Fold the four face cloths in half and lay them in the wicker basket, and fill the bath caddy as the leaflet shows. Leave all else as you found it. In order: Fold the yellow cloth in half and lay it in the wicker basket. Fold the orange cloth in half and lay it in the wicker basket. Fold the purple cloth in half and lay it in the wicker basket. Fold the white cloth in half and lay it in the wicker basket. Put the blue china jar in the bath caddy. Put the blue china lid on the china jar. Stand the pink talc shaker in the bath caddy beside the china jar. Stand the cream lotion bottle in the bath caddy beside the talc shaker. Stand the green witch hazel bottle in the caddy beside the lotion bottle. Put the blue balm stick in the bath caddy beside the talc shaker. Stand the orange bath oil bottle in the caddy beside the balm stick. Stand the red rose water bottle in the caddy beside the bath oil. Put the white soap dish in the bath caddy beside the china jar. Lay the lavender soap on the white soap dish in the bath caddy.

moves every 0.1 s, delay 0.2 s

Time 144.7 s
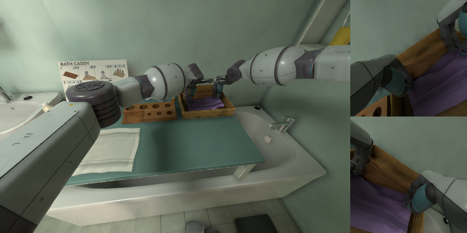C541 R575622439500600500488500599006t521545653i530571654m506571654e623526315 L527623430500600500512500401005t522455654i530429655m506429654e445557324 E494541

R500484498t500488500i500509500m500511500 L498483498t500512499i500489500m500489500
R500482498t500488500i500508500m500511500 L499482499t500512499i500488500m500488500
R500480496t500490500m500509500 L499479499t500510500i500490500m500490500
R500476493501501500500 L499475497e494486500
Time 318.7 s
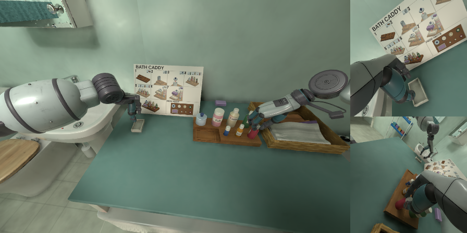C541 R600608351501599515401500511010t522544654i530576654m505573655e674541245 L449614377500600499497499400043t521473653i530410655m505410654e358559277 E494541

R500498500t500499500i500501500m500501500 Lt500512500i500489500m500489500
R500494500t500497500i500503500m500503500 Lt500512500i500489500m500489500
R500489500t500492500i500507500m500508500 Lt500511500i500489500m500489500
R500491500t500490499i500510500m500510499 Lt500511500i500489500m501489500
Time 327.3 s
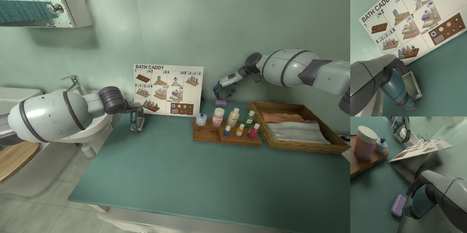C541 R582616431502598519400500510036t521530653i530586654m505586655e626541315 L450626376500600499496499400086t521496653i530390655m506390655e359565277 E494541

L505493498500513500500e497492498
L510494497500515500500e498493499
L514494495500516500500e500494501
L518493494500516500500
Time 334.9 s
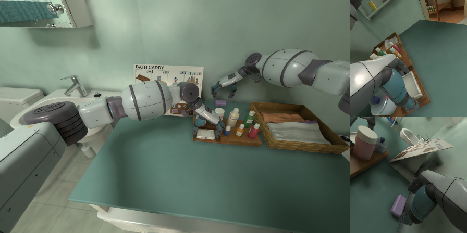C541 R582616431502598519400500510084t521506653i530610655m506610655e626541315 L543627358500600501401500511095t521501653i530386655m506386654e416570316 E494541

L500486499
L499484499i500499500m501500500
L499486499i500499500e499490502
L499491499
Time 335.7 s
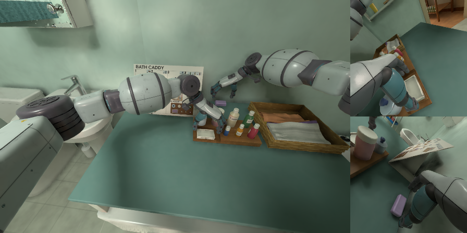C541 R582616431502598519400500510098t521498653i530617655m506617655e626541315 L542619357499600501401499511096t521500654i530384655m506383655e415565317 E494541

L500495499
R499502499500501500500 L499490497
R499503499 L495485495
R500504499 L490481494
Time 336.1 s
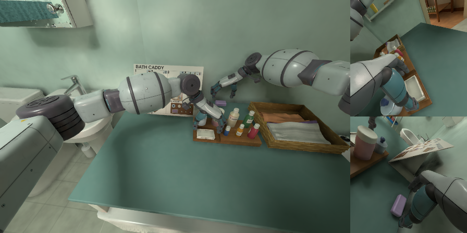C541 R582616431502598519400500510098t521498653i530617655m506617655e626541315 L542618357499600501401499511096t521500654i530384655m506383655e415565317 E494541

R500505499 L484480493500496500500
R500507499 L477482493500492500500e473486492
R500508500 L467485492499490500500e462486486
R500508500 L458486491499488499500e456488481
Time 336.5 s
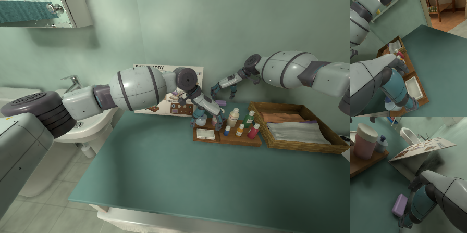C541 R582618430502598519401500511098t521498653i530617655m506617655e626542314 L537610354499600501400499507096t521500654i530384655m506383655e410562316 E494541

R500508500 L451486490499487499500e450490475
R500509499 L448487490499487500500e450491472
R500508499 L449488491500488500500e453492470
R501507499 L452490493499488500500e456492469
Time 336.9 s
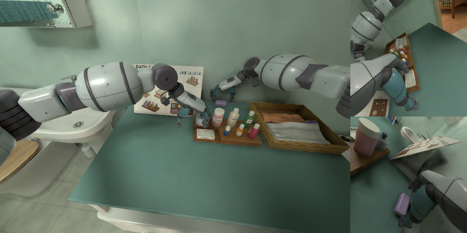C541 R582622430502598519401500511098t521498653i530617655m506617655e626544315 L519604350500600500401500489096t521500654i530384655m506383655e392556308 E494541

R501506500 L453492495499487500500e461492469
R500506500 L453494497499487501500e464493469
R499506500 L453494497500487501500e465493467
R500506500 L453494497500487500500e468494466
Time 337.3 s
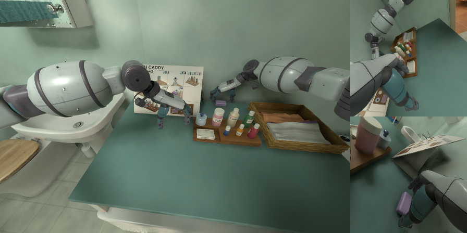C541 R582625430502598519401500511098t521498653i530617655m506617655e626545315 L501600348501600500404501473096t521500654i530384655m506383655e373553294 E494541

R500505500 L454495497499488500500e469494465
R500504500 L455496498499488500500e473495466
R500504500 L455495498500487501500e474494465
R500504500 L456495498500487501500e477494466
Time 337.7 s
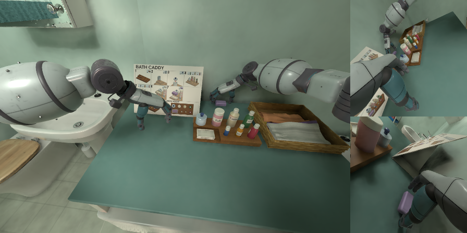C541 R582627430502598519401500511098t521498653i530617655m506617655e626546315 L479597346501600500411501454096t521500654i530384655m506383655e359551280 E494541

R500503499 L463496499500490500500e482497471
R499502500 L473498500500493500500e487496479
L486500500e494498490
L495500501
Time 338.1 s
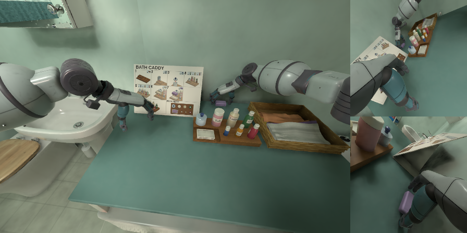C541 R582629430502598519401500511098t521498653i530617655m506617655e626547315 L462596346501600500420501440096t521500654i530384655m506383655e349549265 E494541

L500500501
hold
hold
L500500500500499500500
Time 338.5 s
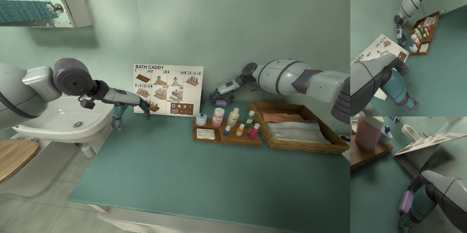C541 R582628430502598519401500511098t521498653i530617655m506617655e625547315 L459595345500600500421500438096t521500654i530384655m506383655e347548262 E494541

hold
R500499500
hold
hold
hold
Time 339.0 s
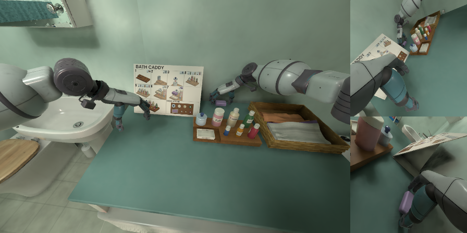C541 R582628430502598519401500511098t521498653i530617655m506617655e625547315 L459595345500600500422500437096t521500654i530384655m506383655e347548262 E494541

R501501500t500504500i500497500m500497500
R501502500t500505500i500495500m500495500
Rt500505500
Rt500505500i500495500m500495500
Rt500505500i500495500m500495500
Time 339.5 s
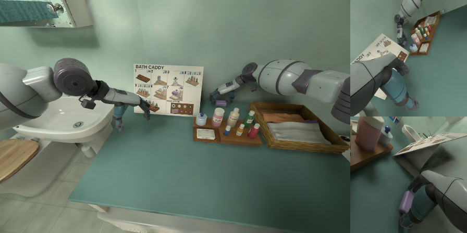C541 R582628430502598519401500511095t521500653i530615655m506615655e626547315 L459595345500600500422500437096t521500654i530384655m506383655e347548262 E494541

Rt500505500i500495500m500495500
Rt500505500i500495500m500495500
Rt500505500i500495500m500495500
Rt500504500i500495500m500495500
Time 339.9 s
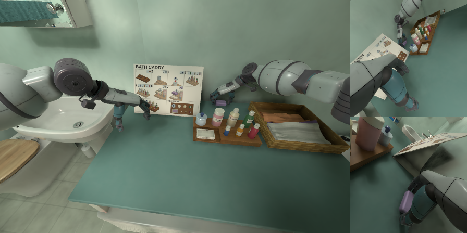C541 R582629430502598519401500511081t521507653i530608655m506608655e626547315 L459595345500600500422500437096t521500654i530384655m506383655e347548262 E494541

Rt500504500i500495500m500495500
Rt500499500i500495500m500495500
Rt500504500i500498500m500499499
Rt500509500i500497500m500499499
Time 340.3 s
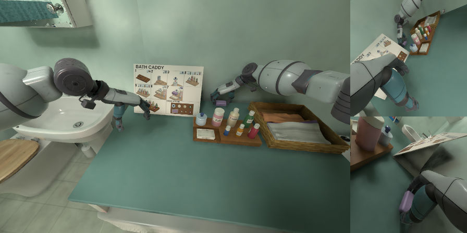C541 R582629430502598519401500511072t521511653i530603655m506603655e626547315 L459595345500600500422500437096t521500654i530384655m506383655e347548262 E494541

Rt501515499i500495499m500499499
Rt501513500i500494500m500497500
Rt501513500i500492500m500495500
Ri500491500m500494500
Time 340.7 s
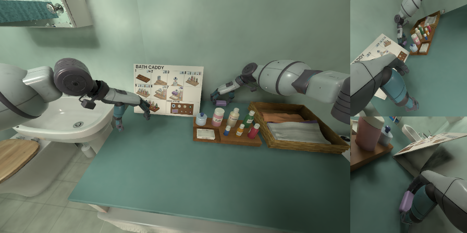C541 R582629430502598519401500511070t521512653i530602655m506603654e625547315 L459595345500600500422500437096t521500654i530384655m506383655e347548262 E494541

Rm500494499
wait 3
R500499501
R500497501
R500492500
R500487499
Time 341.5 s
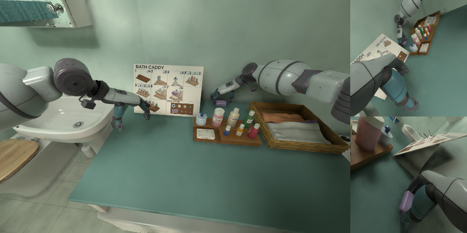C541 R582628430502598519401500511069t521512654i530602655m506602654e625547315 L459595345500600500422500437096t521500654i530384655m506383655e347548262 E494541

R500482498
R500479498
R498474495500501501500
R496470490
